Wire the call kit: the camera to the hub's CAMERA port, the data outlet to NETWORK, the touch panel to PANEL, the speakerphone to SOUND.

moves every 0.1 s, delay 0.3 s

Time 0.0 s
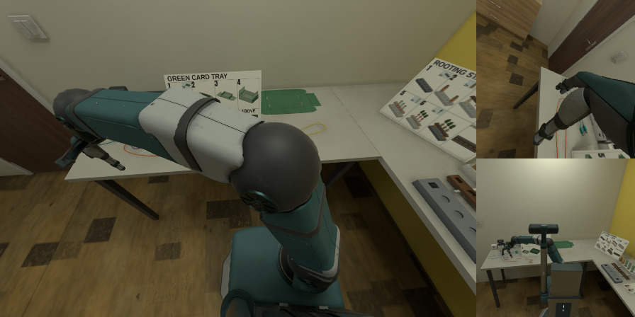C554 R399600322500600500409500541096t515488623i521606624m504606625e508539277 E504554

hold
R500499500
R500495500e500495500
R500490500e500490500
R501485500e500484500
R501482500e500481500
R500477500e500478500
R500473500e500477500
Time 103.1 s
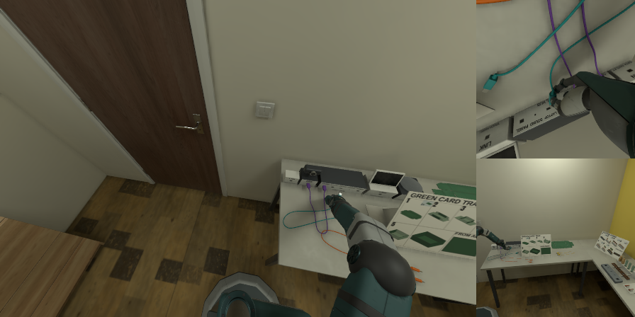C554 R631702337584529547453582534000t519558616i526577626m505541564e566597255 E600554

R497503504495492497500
R499501501
hold
hold
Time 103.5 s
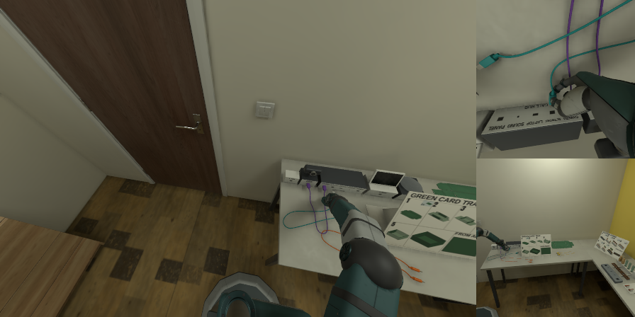C554 R627705342572531562458591504000t519558616i526577626m505541564e565601257 E600554

R501500503
R502499506501501501500
R504499510
R504498511501501501500
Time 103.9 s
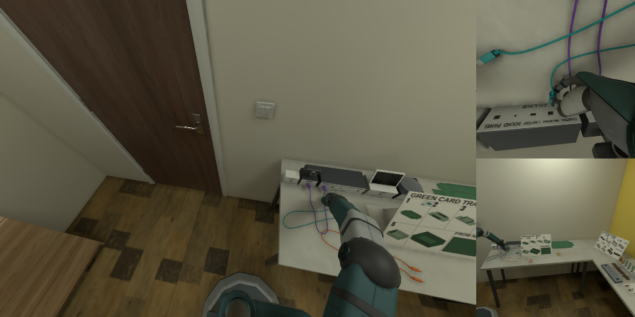C554 R626706342571531563459591501000t519558616i526577626m505541564e565602257 E600554

R503499510501501501500
R502500507
R502499506
R502499505
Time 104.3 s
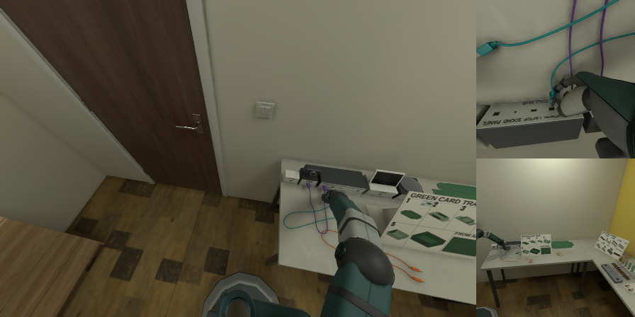C554 R628705346572531562458591503000t519558616i526577626m505541564e565605257 E600554

R501500504
R501499504
R502498504
R502499505
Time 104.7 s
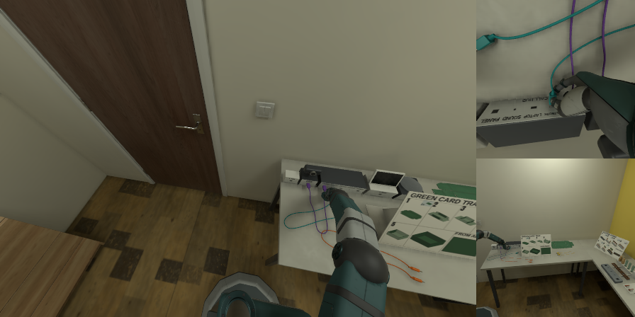C554 R629706349572531562458591503000t519558616i526577626m505541564e565608258 E600554

R502499504
hold
hold
hold
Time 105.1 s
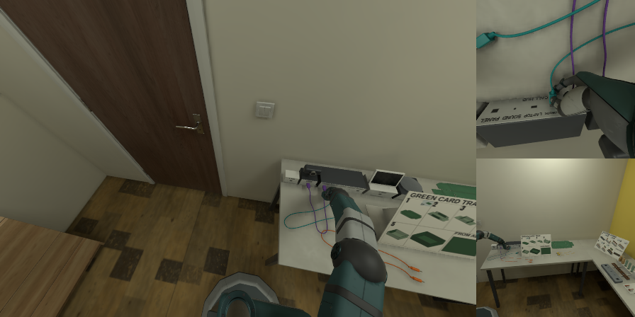C554 R629705350572532562457590503000t521559616i527578626m505541564e565610258 E600554

R502498504
hold
R502498506
R502498507
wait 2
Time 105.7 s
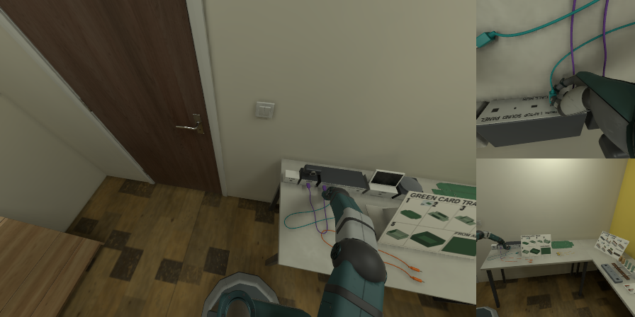C554 R629705350572532562457590503000t521560615i527579626m505541564e565610258 E600554

hold
R501499503t494481508i500502500
Rt493482508i500503500
Rt492481508i501505500
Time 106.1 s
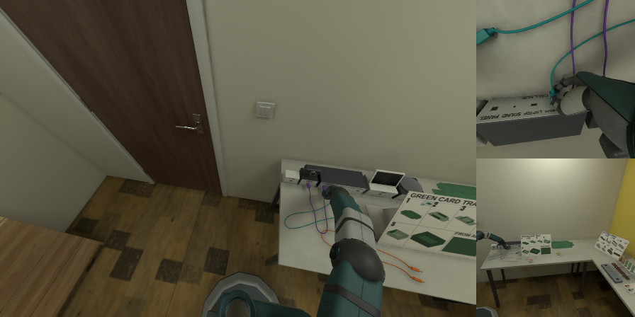C554 R630705351572532562457590503000t521560615i527579626m505541564e565611258 E600554

Rt497486505
Rt500493502i499500500
Rt502496501i498498500
Rt502501499
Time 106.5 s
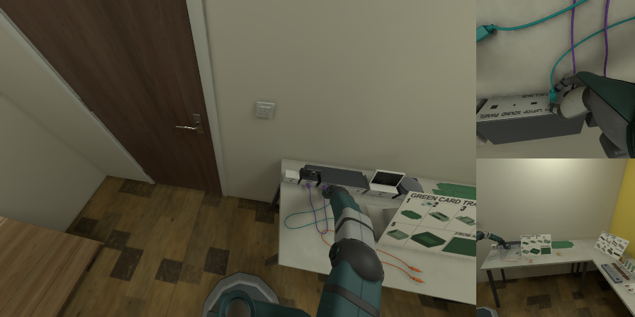C554 R630705352572531562458591503003t515543623i527582626m505541564e565612258 E600554

Rt502504499i499498500
Rt501506498
Rt500504499i500499500
Rt499501500i500498500
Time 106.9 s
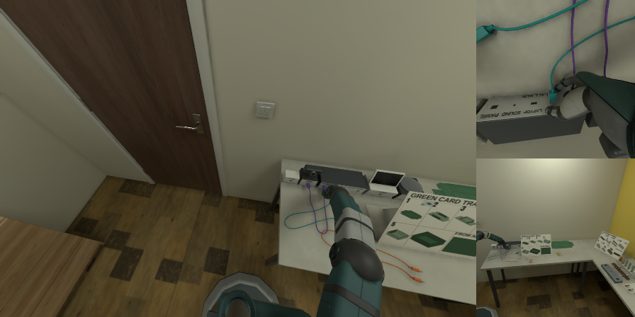C554 R630705352572531562458591503008t517538624i526582626m505541564e565611258 E600554

hold
R500500499t499498501i500497500
R500500497499499499500
R499501493499498499500
R499501490498497498500
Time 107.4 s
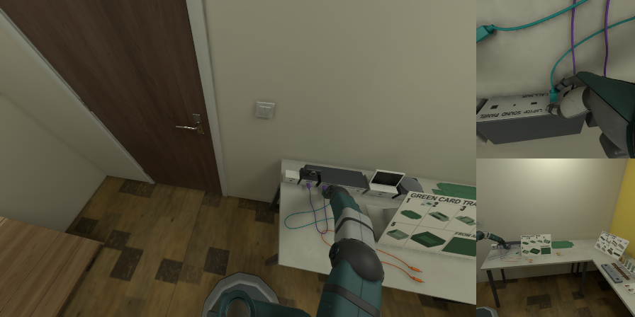C554 R630705352572531562458591503003t517542623i526581626m505541564e565612258 E600554

R498502488498497498500i500500499
R498502489498498498500i500502500
R499501491499498499500t499499500i499502500
R499501494499499499500i497502500
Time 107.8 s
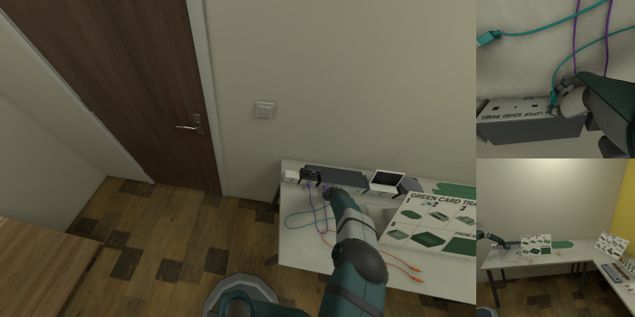C554 R629705349570531564460591500004t517541624i526579626m505541564e565609258 E600554

Rt499498501i496501500
hold
hold
Rt502512496i499492500
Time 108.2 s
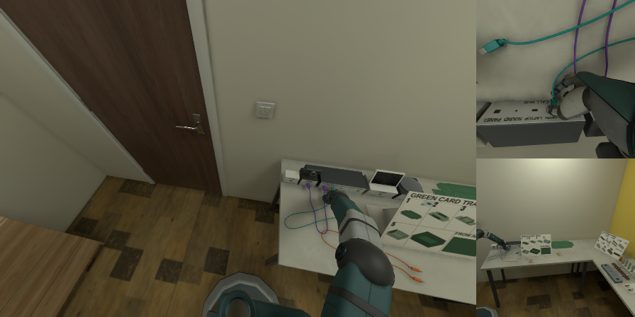C554 R629706346569531565461592498006t516540624i524581626m505541564e565606257 E600554

Rt503515494i501495501
Rt502513494i501490499
Rt502509495i501490498
Rt501506496i500490498
Rt501506496i500490498
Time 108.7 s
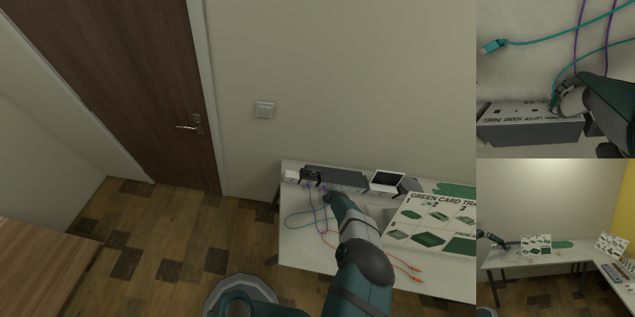C554 R629706346569531565461592498000t517548622i522576626m505541564e565606257 E600554

Rt501508495i499490498
Rt502511493
Rt502513493
hold
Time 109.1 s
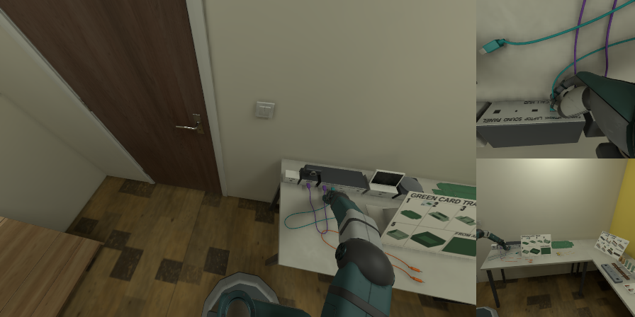C554 R629706346569531565461592498000t518554618i523570625m505541564e565606257 E600554

Rt502511495
hold
R500500500
R500501501
R501502503
R501502506
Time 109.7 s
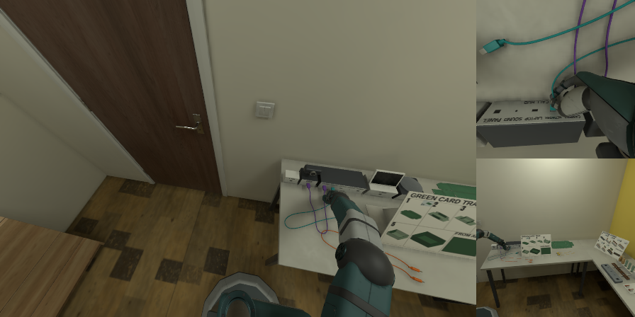C554 R629706346569531565461592498000t518556618i523571625m505541564e565606257 E600554

R501501508t500501498
R501501509500499500500t500500498
R501501511t499500498
R502500512t498502498
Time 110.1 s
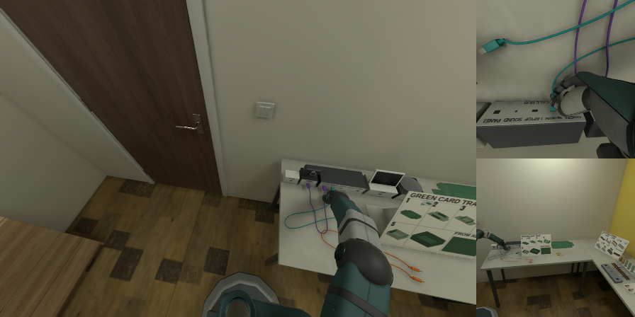C554 R629706347569531565461592498000t519557618i524571625m505541564e566607258 E600554

R502499512t497503498
Rt496504498
hold
hold
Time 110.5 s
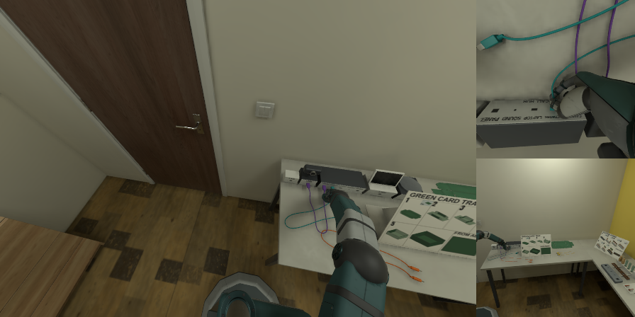C554 R629707349569532565461592497000t520554617i524570625m505541564e565610258 E600554

R500500506
R499500504
R499500504
R499499504t498504498
hold
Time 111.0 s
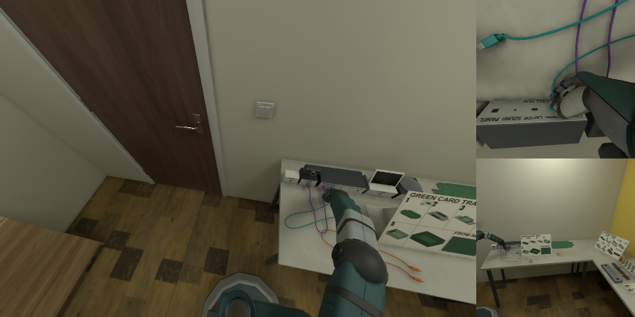C554 R629707348569532565461592497000t520554617i524570625m505541564e565610258 E600554

Rt498503498
Rt496490505i500507500
Rt494483507
Rt493481507i499508500
Rt497488504i499508500
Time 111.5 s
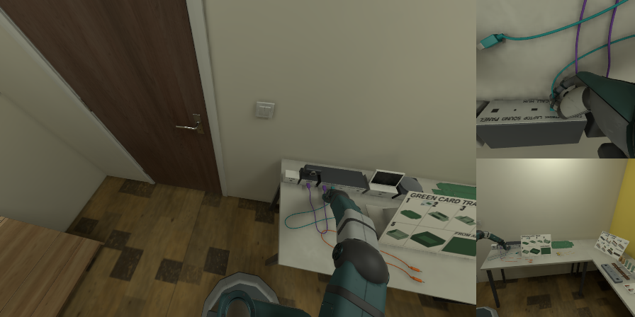C554 R629707348569531565461592497000t519554617i524569625m505541564e565609258 E600554

R500500499t501500500i500508500
Ri499504501
Rt502504500
Ri499498500
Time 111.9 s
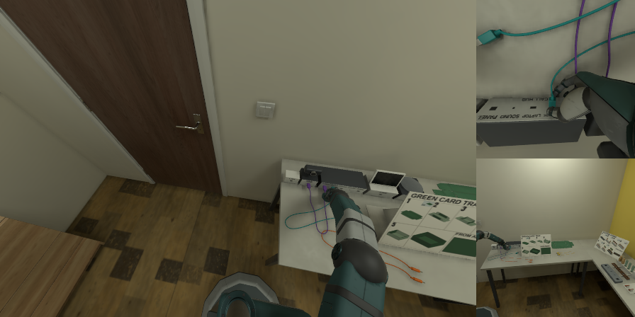C554 R629707349569531566461592497010t513536624i523580625m505541564e565610258 E600554

Ri499499500
Ri499499500
R499500500
Rt500499500
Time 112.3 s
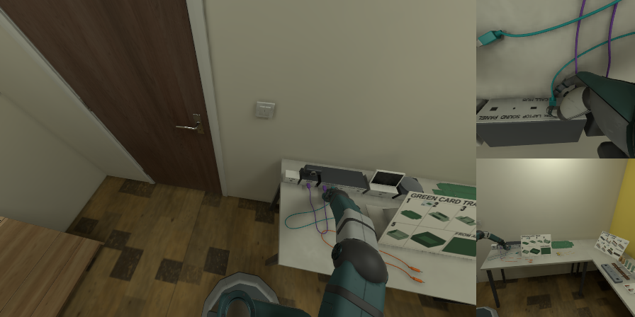C554 R629707349569531566461592497007t515540624i522582626m505541564e565610258 E600554

R500500500
R500500500
R497499498
R492498496500499500500
R489492494
R489485493
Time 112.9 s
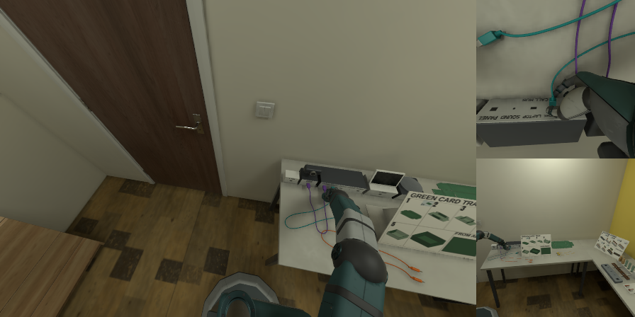C554 R629707349569531566461592497007t515539624i521581626m505541564e565610258 E600554

R491475492
R495469493
R498470494
R499476496
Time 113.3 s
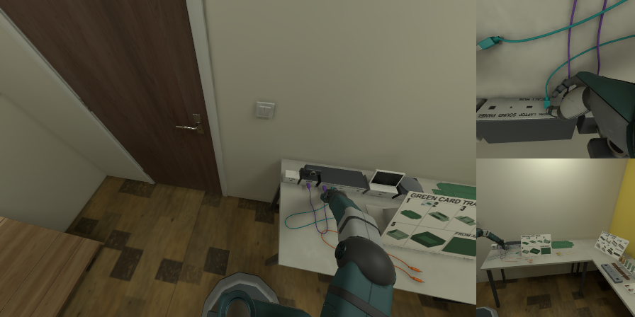C554 R625703346568531566461592497007t515539624i521581626m505541564e564603258 E600554

R500487498
R500495499
hold
hold
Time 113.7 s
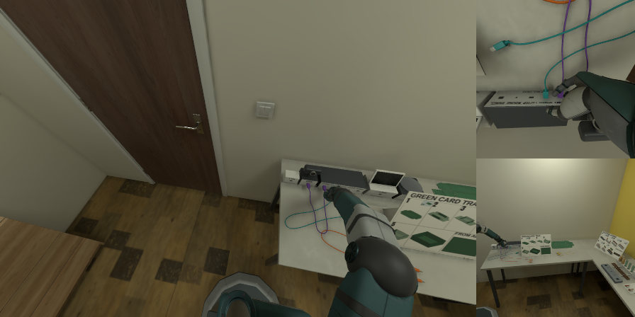C554 R624691344568531566461592497007t515539624i521581626m505541564e562591256 E600554

R503500496504505502500
R506500492508511504500
R510500487512518507500
R512500484516523510500
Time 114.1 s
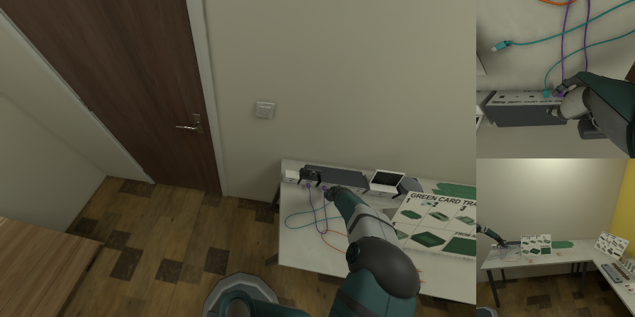C554 R624691344569531566461592498007t515539624i521581626m505541564e562590255 E600554

R514501482518525512500
R516501481519525512500
R515500481520524512500
R515500480521524513500
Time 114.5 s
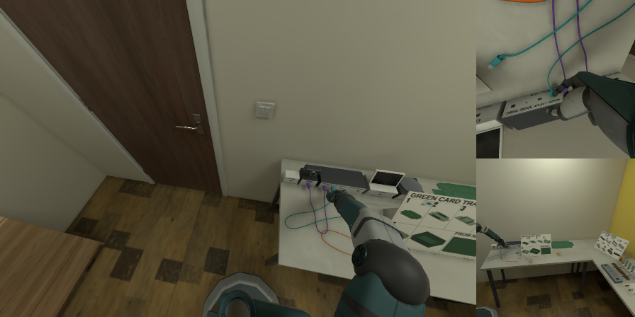C554 R629691338581528551454585526007t515539624i521581626m505541564e564588254 E600554

R515500480521523513500
R516501481521523513500
R516501481522522513500
R516502481522521513500
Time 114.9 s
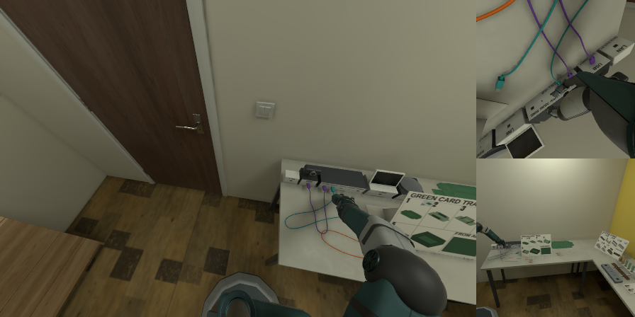C554 R635691329590533530456563564007t515539624i521581626m505541564e567587251 E600554

R516502481523521513500
R516502481524520514500
R516502480524519514500
R515503481524518513500
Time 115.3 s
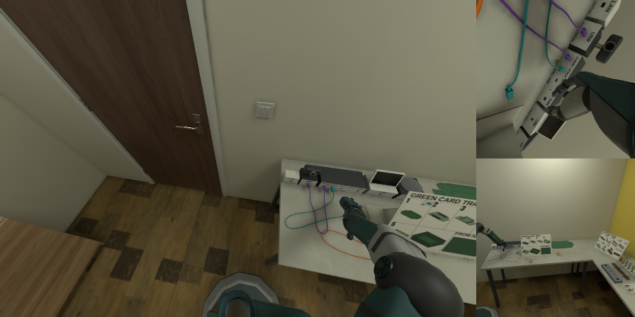C554 R642692321589543514471532590007t515539624i521581626m505541564e571587248 E600554

R512503483520514510500
R508503488515510507500
R504501493508505504500
R502500497
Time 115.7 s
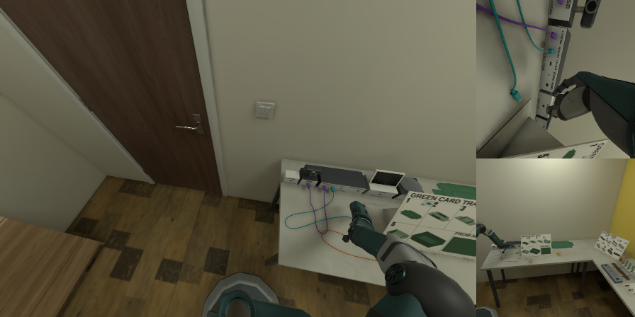C554 R648694313582557507494495600007t515539624i521581626m505541564e575588245 E600554

hold
R500500500500500500500
hold
R500501500
R500507500
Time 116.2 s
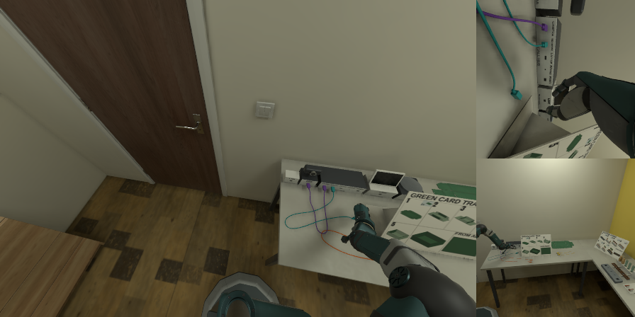C554 R649694311580560508501485599007t515539624i521581626m505541564e577589244 E600554

R501514500
R501523501
R501530500
R500532500
R500530500
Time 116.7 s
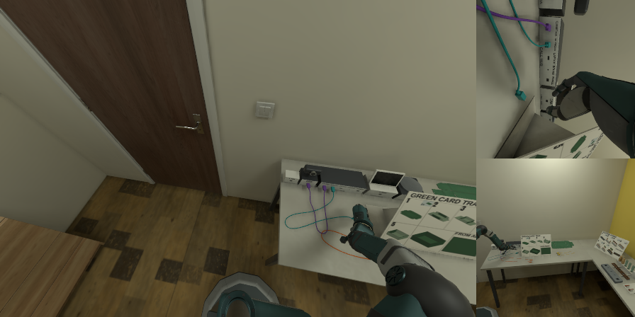C554 R650698311580560508501485599007t515539624i521581626m505541564e577592244 E600554

R499524501
R499518501
R499513500
R499508499
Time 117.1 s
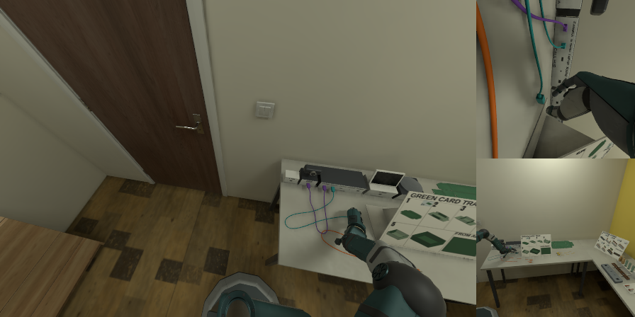C554 R650711311580560508501486599007t515539624i521581626m505541564e579603246 E600554

R499505499
hold
hold
R500499500
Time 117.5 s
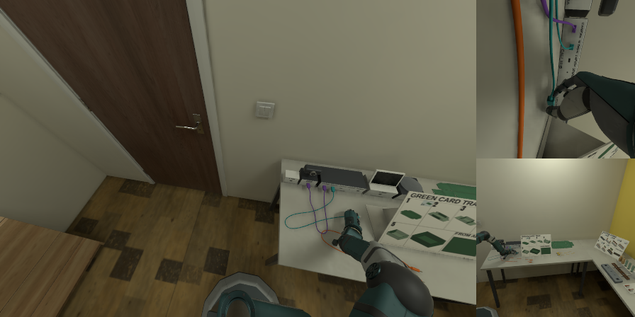C554 R650716311580560508501485599007t515539624i521581626m505541564e579609246 E600554

Rt502510497i500494500
Rt503517493i501495501
Ri502490499
Rt502511495i501490499
Rt502510494i501490498
Rt503512493i501490498
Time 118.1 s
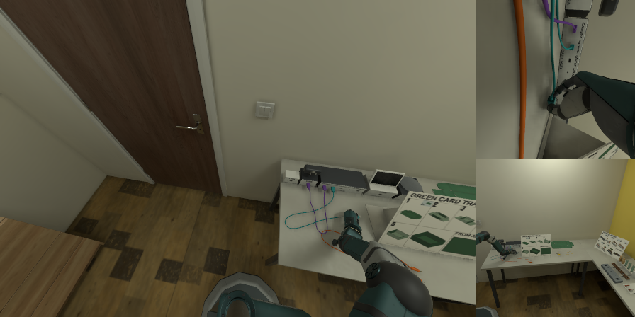C554 R650716311580560508501485599000t517547622i521577626m505541564e580609246 E600554

Rt503514491
Rt504516489
Ri499489498
Rt504512492
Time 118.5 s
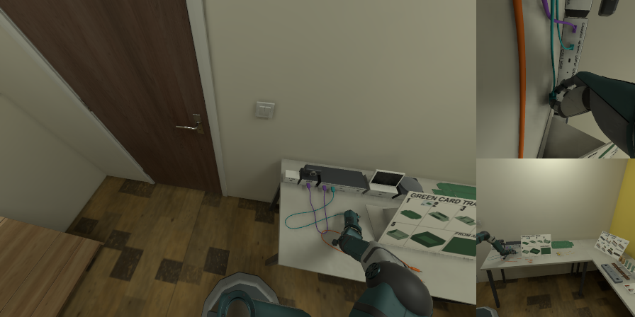C554 R650716311580560508501485599000t518555618i524576626m505541564e580609247 E600554

hold
hold
R500495500499500500500
R499490500498499500500
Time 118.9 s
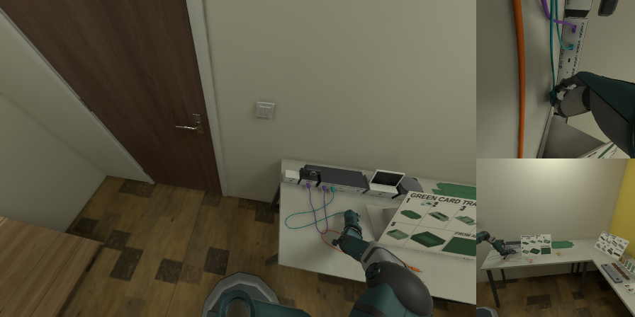C554 R650716311580560508501485599000t519558615i526578626m505541564e580609247 E600554

R494485503494496497500
R487485505488492494500
R482486509481487491500
R479489510477483489500
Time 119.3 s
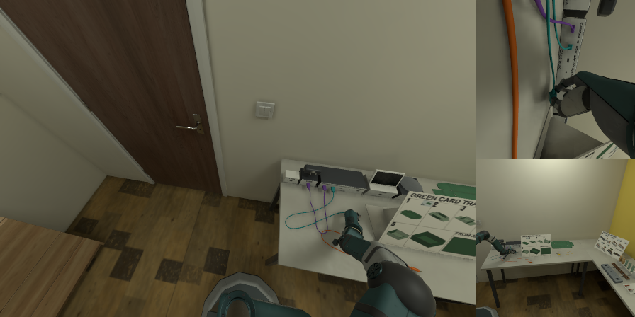C554 R650714311580560508501486599000t519558615i526578626m505541564e579607246 E600554

R477491511475481488500
R477492510476480487500
R477492511477479487500
R478492511477478488500
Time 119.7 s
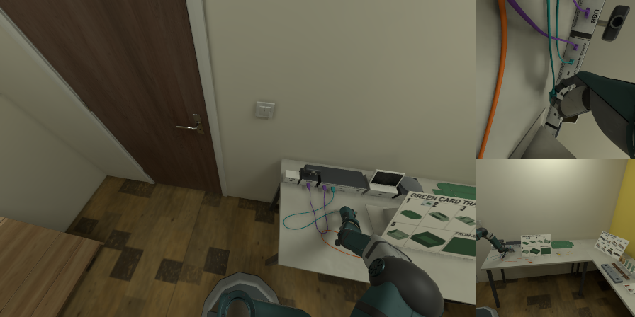C554 R643708314585552508484511598000t519558615i526578626m505541564e575599248 E600554

R477491511477478488500
R478490510478477488500
R477491510479476488500
R479490510479476489500
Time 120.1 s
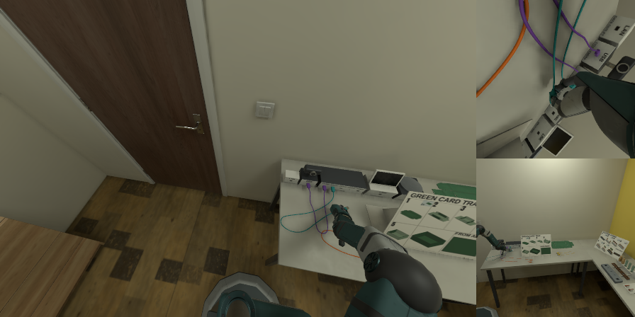C554 R634705319590540519462547580000t519559615i526578626m505541564e570592251 E600554

R479490511480475489500
R480488512481475489500
R480489513481474490500
R482490513482474490500
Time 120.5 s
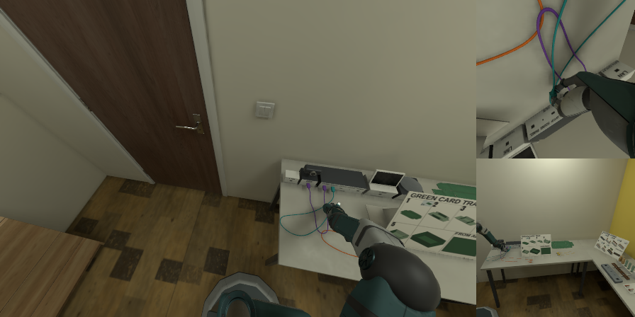C554 R624701324586533538451574546000t519559615i526578626m505541564e565587252 E600554

R485492511486478492500
R489493509490484495500
R494496505494491498500
R498499502498497499500
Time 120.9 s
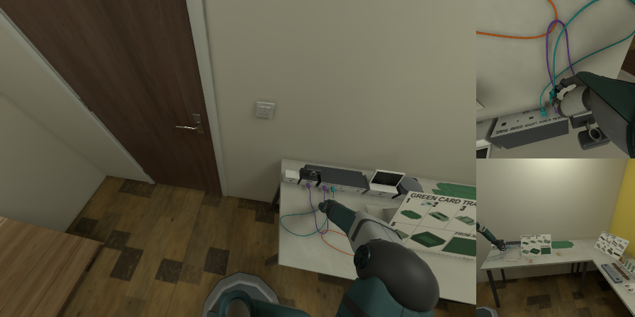C554 R616696330573534559454589506000t519559615i526578626m505541564e561583253 E600554

hold
hold
B499500500
B491500500
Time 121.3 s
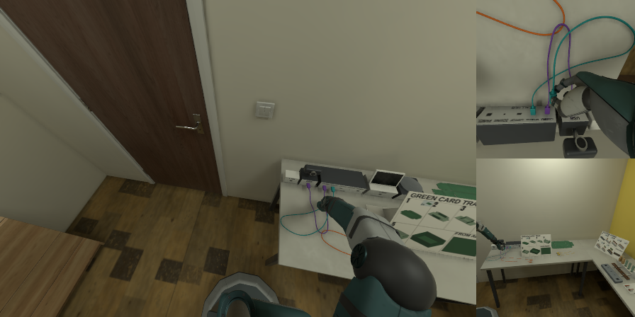C554 R612695333565537566459591491000t519559615i526578626m505541564e559581253 E600554

B477500500
B461500500
R497498500 B448500500
B443500500
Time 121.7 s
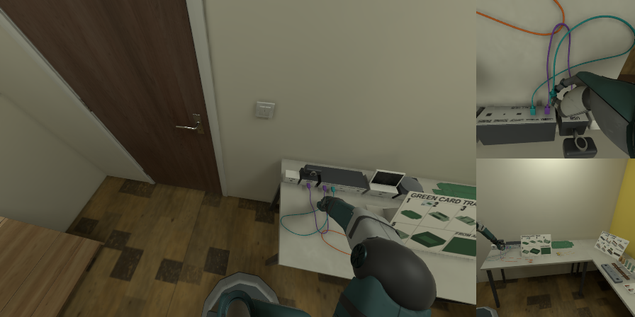C554 R612695333565537566458591491000t519559615i526578626m505541564e558582254 E600554

B444500500
B452500501
B464500501
B481500500
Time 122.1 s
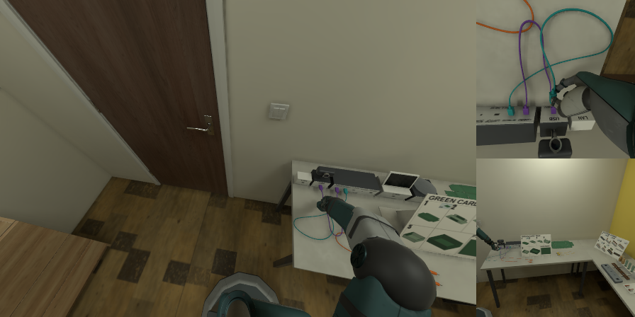C554 R612695333566536566459591491000t519559615i526578626m505541564e559581253 E600554

hold
hold
hold
hold
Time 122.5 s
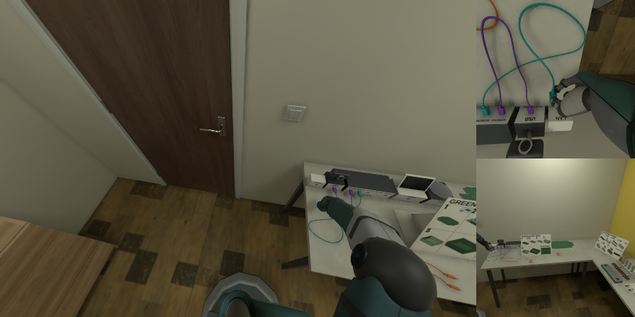C554 R613694332566536566459591491000t519559615i526578626m505541564e560581253 E600554

hold
hold
hold
hold
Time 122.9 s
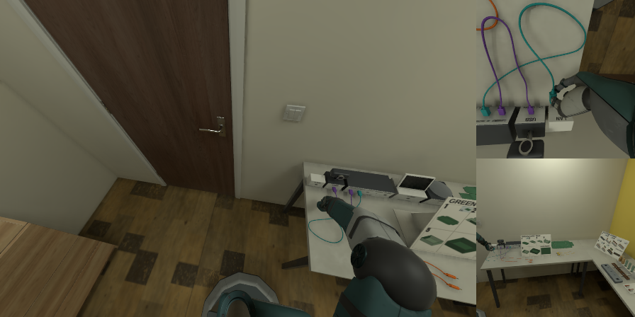C554 R612695333566536566459591491000t519559615i526578626m505541564e560581253 E600554

R495505508501501501500
R491512517502502503500
R486519528503504504500
R485522533504505505500
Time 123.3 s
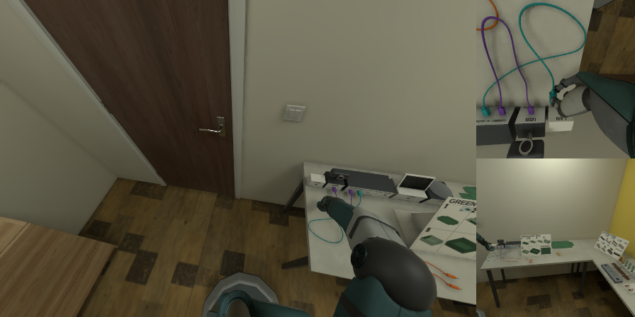C554 R612695333566536566459591491000t519559615i526578626m505541564e559581253 E600554

R487520529504504504500
R492514519
R496507510
hold
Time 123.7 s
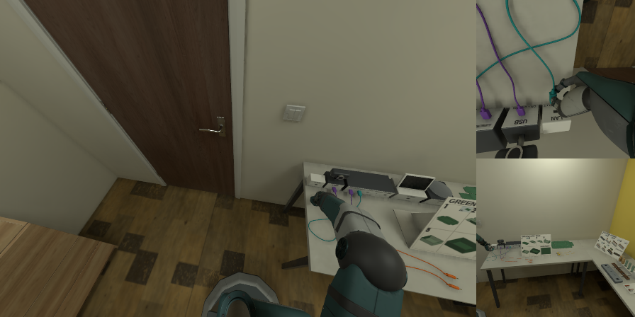C554 R608701342567537564453588497000t519559615i526578626m505541564e557591258 E600554

R499500500500500500500
hold
hold
hold
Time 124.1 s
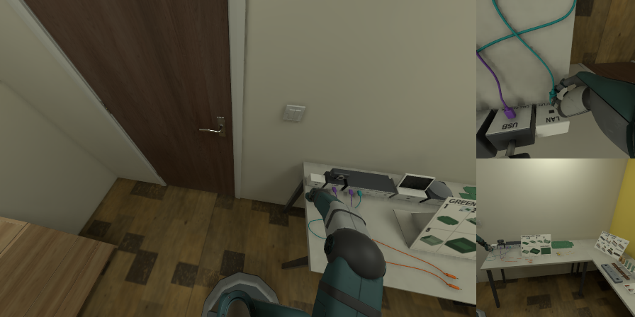C554 R606706348567538564452588499000t519559615i526578626m505541564e556597261 E600554

R499500500
hold
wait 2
R502499502499498499500
R504499505499496497500
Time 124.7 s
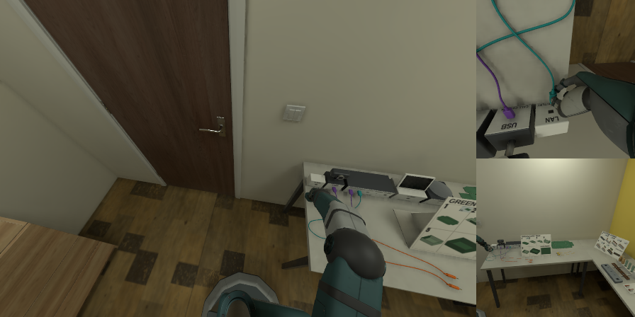C554 R606705348567538564452587499000t519559615i526578626m505541564e556597261 E600554

R506499508498494496500
R507499509498494496500
R505498509499496497500
R502500507
R501500506500499500500
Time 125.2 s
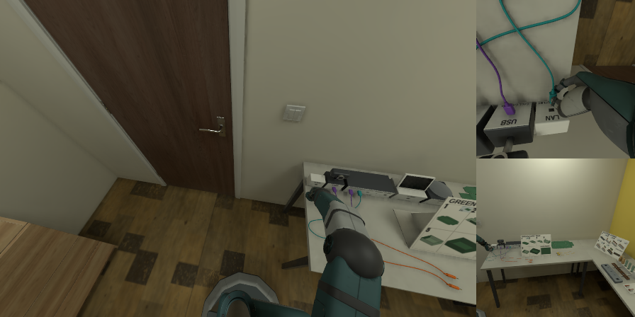C554 R607705350565537567454589495000t519559615i526578626m505541564e556598261 E600554

R501499505
R500500504
R499500505
R500500505
